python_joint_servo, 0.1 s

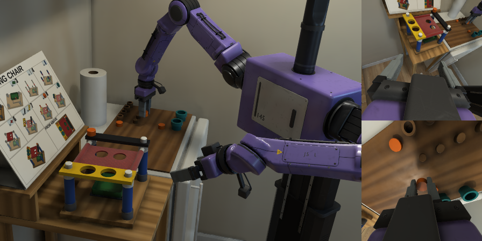R joints 156 47 -66 98 21 -36 -14, 181 -676 928, 0 -1 -100, -87 -49 0, 28. L joints 118 57 60 120 -39 -33 -31, 474 45 1139, 20 -79 -58, -97 -24 0, 94. Torso joints 835. Base. Camera 1059 784 1735, -53 -72 -44, -82 56 7
right.servo_j([2.715, 0.818, -1.155, 1.709, 0.375, -0.628, -0.253])
right.gripper.move(0.028)
left.servo_j([2.067, 0.992, 1.055, 2.097, -0.679, -0.573, -0.540])
left.gripper.move(0.094)
torso.move(0.835)
base.move(0.000, 0.000, 0.000)

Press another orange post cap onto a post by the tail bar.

right.servo_j([2.716, 0.610, -1.102, 1.910, 0.422, -0.606, -0.222])
right.gripper.move(0.000)
left.servo_j([2.065, 0.993, 1.055, 2.097, -0.680, -0.572, -0.541])
